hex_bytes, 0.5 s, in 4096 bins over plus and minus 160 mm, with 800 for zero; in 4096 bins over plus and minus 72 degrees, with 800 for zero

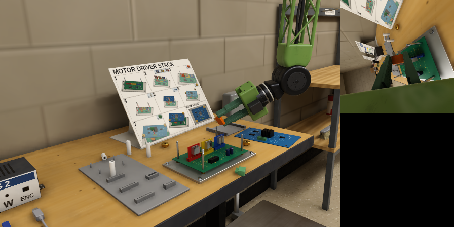R 140 252 835, -87 49 2, 48 83 29, 28. Base. Camera 1157, -1 26 97, 100 5 0

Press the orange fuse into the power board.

6337C68A879196DC58FFF800800800
